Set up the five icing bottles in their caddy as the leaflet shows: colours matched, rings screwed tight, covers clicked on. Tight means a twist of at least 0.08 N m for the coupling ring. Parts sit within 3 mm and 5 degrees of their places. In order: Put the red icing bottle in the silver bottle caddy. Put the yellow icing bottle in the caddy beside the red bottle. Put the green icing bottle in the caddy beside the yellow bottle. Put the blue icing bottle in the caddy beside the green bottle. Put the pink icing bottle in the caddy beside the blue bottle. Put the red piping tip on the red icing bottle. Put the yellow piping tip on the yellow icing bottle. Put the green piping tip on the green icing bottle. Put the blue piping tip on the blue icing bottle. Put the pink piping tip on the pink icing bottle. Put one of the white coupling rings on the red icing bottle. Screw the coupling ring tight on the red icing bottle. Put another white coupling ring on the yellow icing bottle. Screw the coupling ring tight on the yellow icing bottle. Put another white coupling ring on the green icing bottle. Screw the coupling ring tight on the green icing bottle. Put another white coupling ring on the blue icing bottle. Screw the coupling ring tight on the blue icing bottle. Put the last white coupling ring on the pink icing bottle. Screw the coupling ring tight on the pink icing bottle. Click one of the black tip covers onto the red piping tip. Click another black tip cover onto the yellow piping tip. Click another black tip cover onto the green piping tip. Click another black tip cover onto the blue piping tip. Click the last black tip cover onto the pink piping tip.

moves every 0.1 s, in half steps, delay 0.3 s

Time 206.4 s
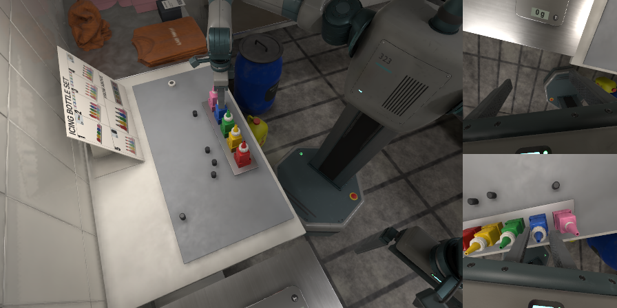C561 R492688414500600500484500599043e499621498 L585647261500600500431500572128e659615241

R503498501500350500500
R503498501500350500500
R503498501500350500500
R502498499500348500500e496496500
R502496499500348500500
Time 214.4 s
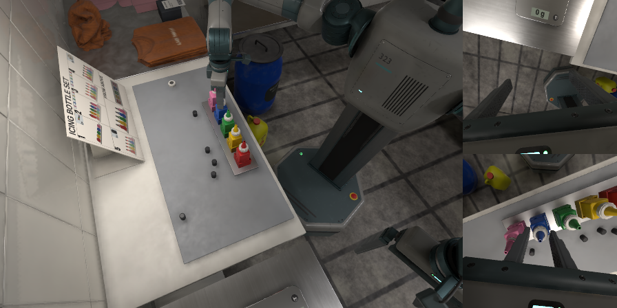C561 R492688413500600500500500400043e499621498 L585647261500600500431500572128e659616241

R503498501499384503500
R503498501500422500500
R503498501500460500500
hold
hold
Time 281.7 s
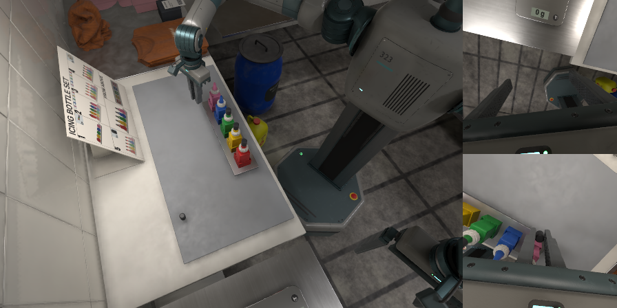C561 R469687417499600499430500571018e499618498 L585647261500600500431500572128e660615241

R579502485
R549524490
hold
R511510499
hold
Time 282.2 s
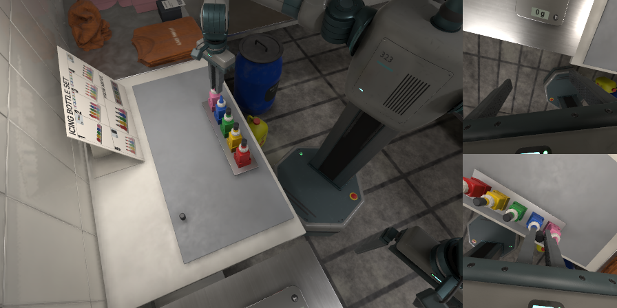C561 R489672414499600500430499571018e498616498 L585647261500600500431500572128e660615241

hold
hold
R500514496
R499528494
R499536494
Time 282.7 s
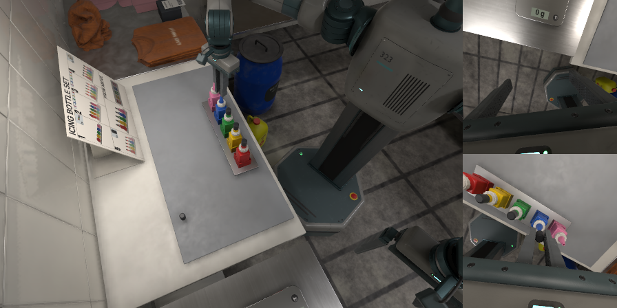C561 R492675413500600500430500571018e498617498 L585647261500600500431500572128e660615241

R500534496500500500500
R502528499
R503522501
R503514501
hold
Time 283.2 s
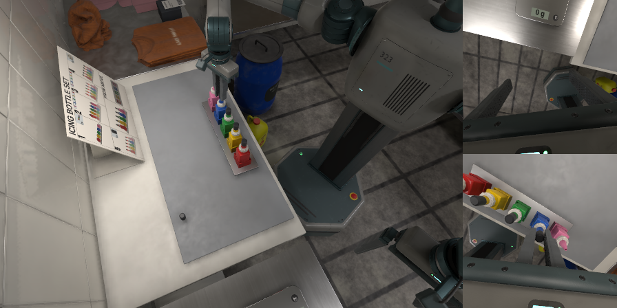C561 R491680412500600500430500571018e498618497 L585647261500600500431500572128e660615241

hold
hold
R500498500500500500500
hold
hold
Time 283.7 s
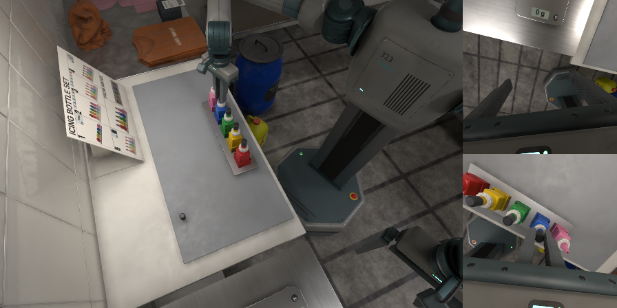C561 R491682412500600500430500571018e498619497 L585647261500600500431500572128e660615241

R503500501
hold
R503500501500500500519
hold
hold
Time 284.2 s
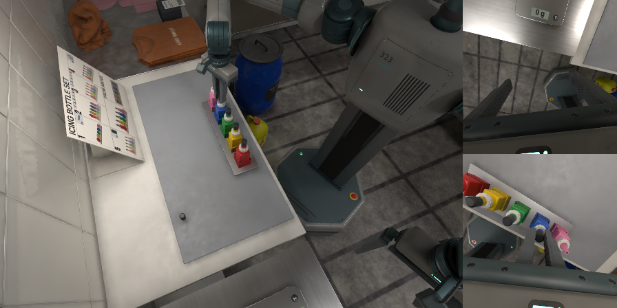C561 R491682412500600500430500571018e498619497 L585647261500600500431500572128e660615241

hold
R503490501
R505468502
R504448500
R503434492
R496440473
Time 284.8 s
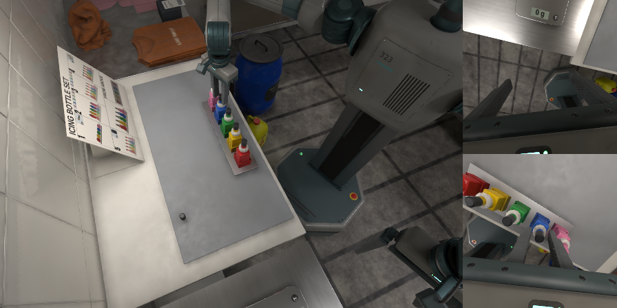C561 R491682412500600500430500571037e498619497 L585647261500600500431500572128e660615241

R484460437
R472484398
R461508366
R458522350e431534345
R457532343
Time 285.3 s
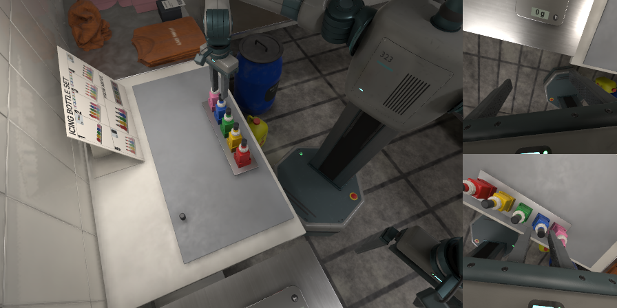C561 R491672409500600500430500571037e495618492 L585647261500600500431500572128e660615241

R457538343
R457542343
R455544344
R455548344
R455550344
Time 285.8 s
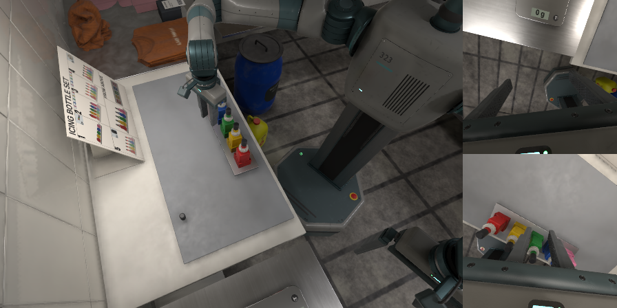C561 R482676379501600501430500571037e482625463 L585647260500600500431500572128e660615241

R456552346
R455554349
R455558349
R456560350
R456562355
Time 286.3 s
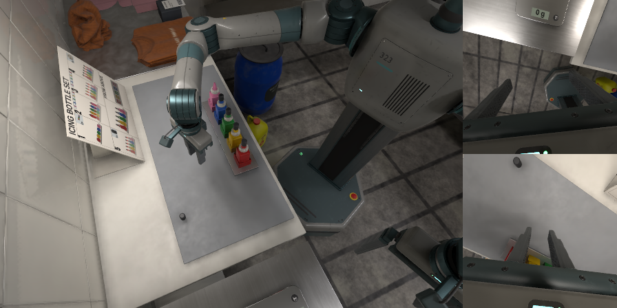C561 R473686347501600501430500571037e479631431 L585647260500600500431500572128e660615241

R459562367
R467558396
R477548429
R485530463
hold
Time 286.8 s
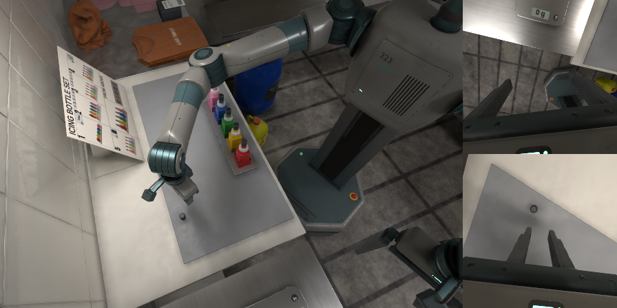C561 R464698317502600501430500571037e485635399 L585647260500600500431500572128e660615241

hold
hold
hold
hold
hold
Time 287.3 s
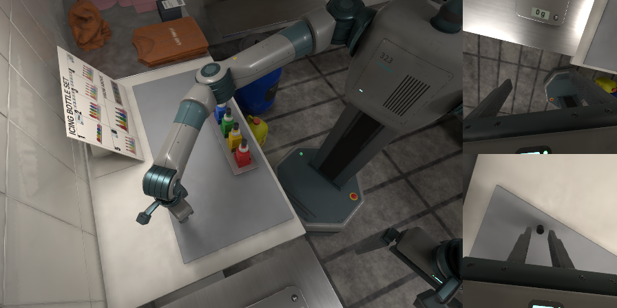C561 R461705308500600500430500571037e490636388 L585647260500600500431500572128e660615241

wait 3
R502516504
R503532505
R503544505
R502544504
R502538504
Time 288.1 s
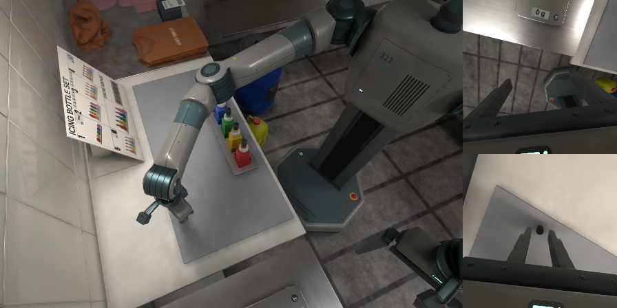C561 R461705308500600500430500571037e490636388 L585647260500600500431500572128e660615241

R501530502
R501518502
hold
hold
hold
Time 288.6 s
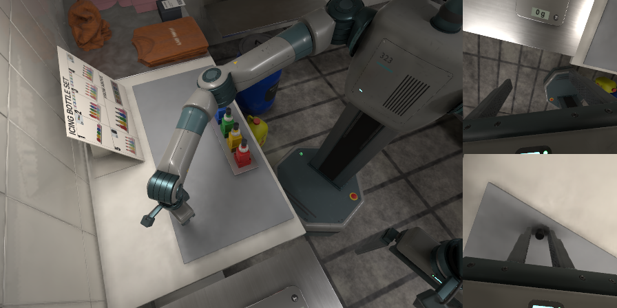C561 R461714308500600500430500571037e491641388 L585647260500600500431500572128e660615241

hold
R501498502500500500474
hold
hold
hold
R503486507
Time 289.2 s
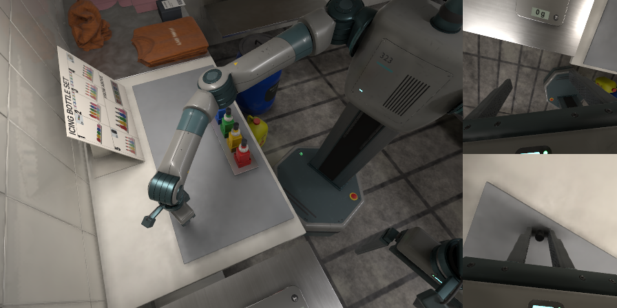C561 R461715308500600500430500571026e492641388 L585647260500600500431500572128e660615241

R505464515
R510440540500500500504
R517420574
R523414611
R527414638499500498500
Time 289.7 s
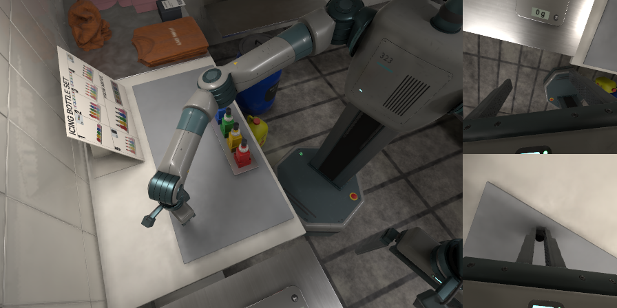C561 R461714308500600500430500571018e491641389 L585647260500600500431500572128e660615241

R531422651
R533428659
R536434660
R535438663
R535440663
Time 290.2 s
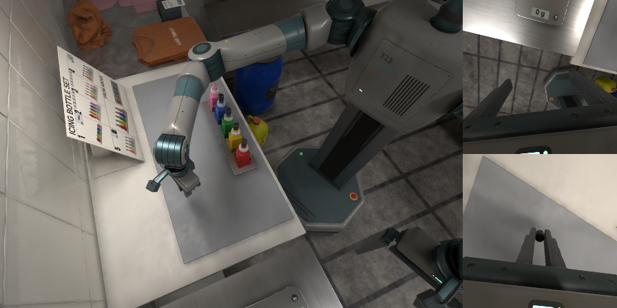C561 R465698329498600499430500571019e481636413 L585647261500600500431500572128e660615241

R536444665
R536446665e517462653
R536450666
R536452666
R536456666
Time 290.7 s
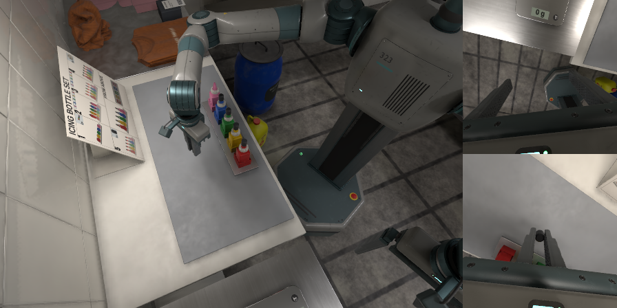C561 R471685361499600499429500571019e479631446 L585647261500600500431500572128e660615241

R536460666
R536462666
R537470668
R536478666
R534492648
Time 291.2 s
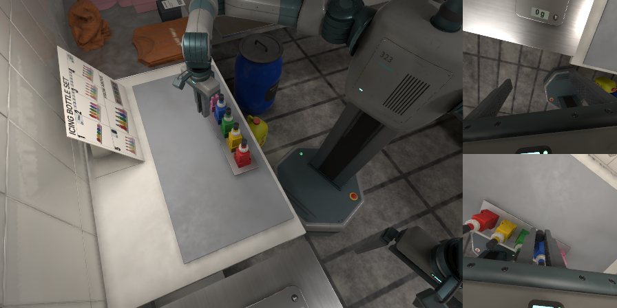C561 R478676394499600499430500571019e487622478 L585647261500600500431500572128e660615241

R525508614
R518516571
R508514536
R504506514
hold
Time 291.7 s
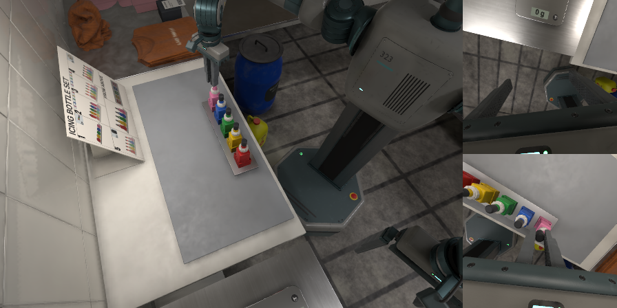C561 R484673426500600499430500571019e507613508 L585647261500600500431500572128e660615241

hold
hold
hold
hold
R504498498
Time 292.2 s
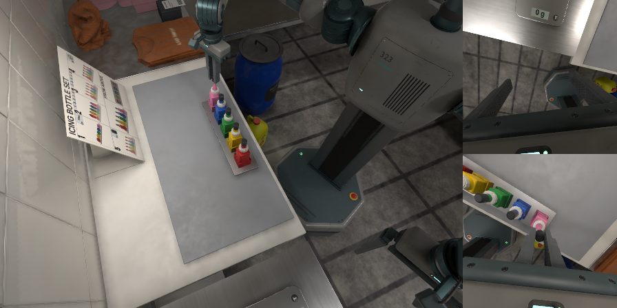C561 R485675430500600500429500571019e510611511 L585647261500600500431500572128e660615241

hold
R504498498
hold
hold
R501512497
R499526494
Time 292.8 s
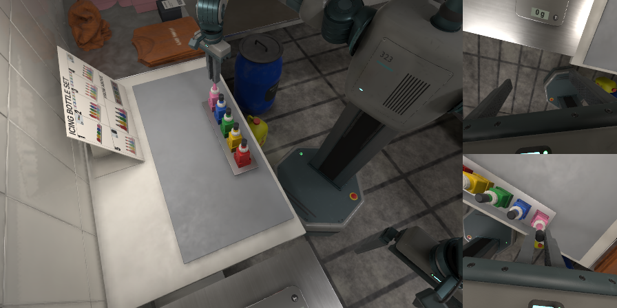C561 R485675430500600500429500571019e510611511 L585647261500600500431500572128e660615241

R502536495
R501534497
R502528499
R503522501
hold
R503506501
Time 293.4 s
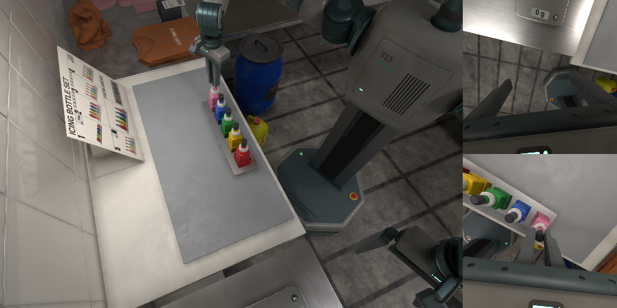C561 R485680429500600500430500571019e509612511 L585647261500600500431500572128e660615241

hold
hold
R501498502
hold
hold
hold
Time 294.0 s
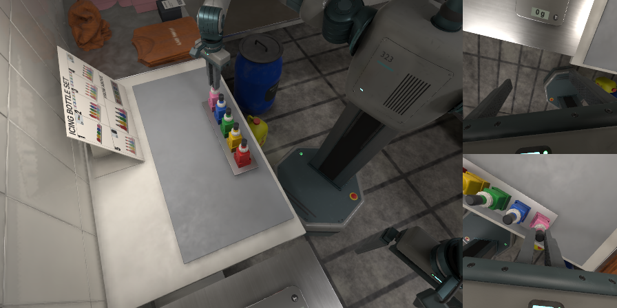C561 R485682429500600500430500571019e509612511 L585647261500600500431500572128e660615241

R503498501
hold
hold
hold
R503498501500500500539
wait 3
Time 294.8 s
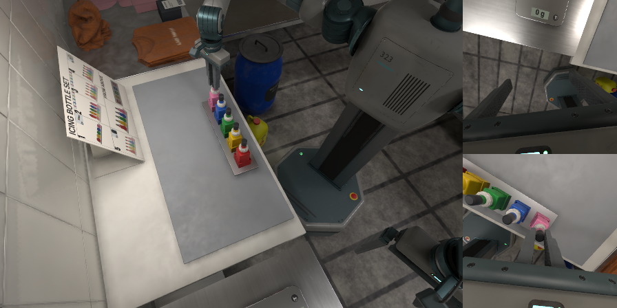C561 R485682429500600500429500571019e510612511 L585647261500600500431500572128e660615241

hold
R502482499
R504460500
R502430508
R499404525
R489392556
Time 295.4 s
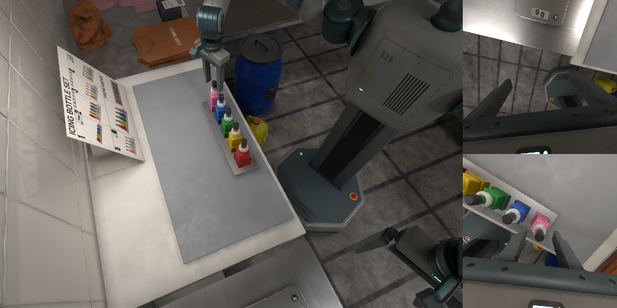C561 R485682429500600500430500571058e510612511 L585647261500600500431500572128e660615241

R481390591
R473406621
R468424639e582474561
R472454628e571480548
R479484601e557488537
